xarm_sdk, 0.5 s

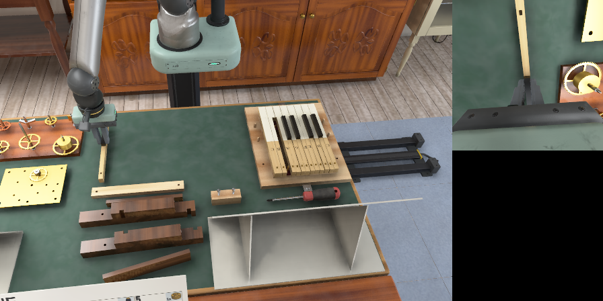R 452 -251 40, 0 0 -100, 1 -100 0, 11. Base. Camera 1243 6 891, -64 9 -76, 12 99 2
arm.set_servo_cartesian([451.5, -250.8, 40.2, 179.9, -0.1, 0.8])
arm.set_gripper_position(84)
base.move(0.0, 0.0, 0.0)

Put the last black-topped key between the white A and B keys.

arm.set_servo_cartesian([455.6, -209.2, 102.7, 179.9, -0.1, 0.8])
arm.set_gripper_position(0)
